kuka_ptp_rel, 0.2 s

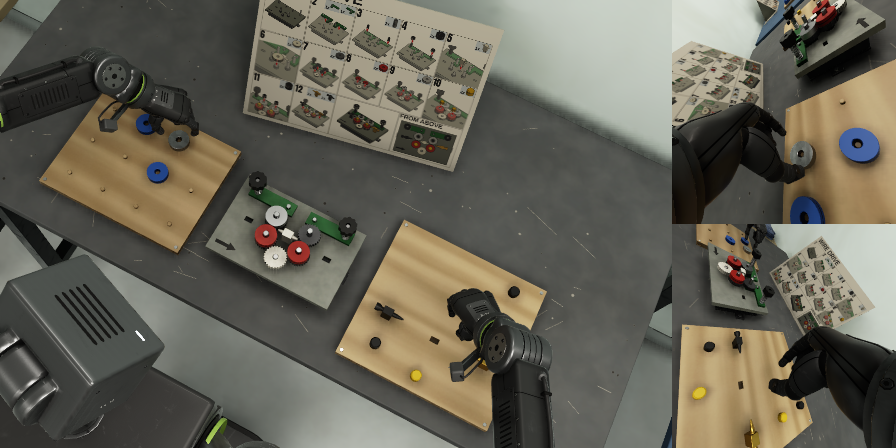R joints 103 87 -119 108 106 -43 -34, 449 -363 147, 0 0 -100, 71 70 -1, 11, tips 13 23 104, 13 56 106, 5 36 63, -8 34 55, -18 33 50. L joints 63 50 -83 75 109 -46 -56, 564 231 44, 1 -3 -100, -43 90 -3, 31, tips 13 -9 105, 13 -69 105, 5 -36 62, -8 -34 56, -18 -33 50. Torso joints 809. Base. Camera 34 -251 1396, 35 10 -93, 46 -89 8

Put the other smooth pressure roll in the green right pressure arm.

R: GRIP(10.6)
L: PTP_REL {A1 -1.38, A2 -0.72, A3 0.26, A4 -1.30, A5 0.25, A6 0.72, A7 -1.40}
L: GRIP(31.2)
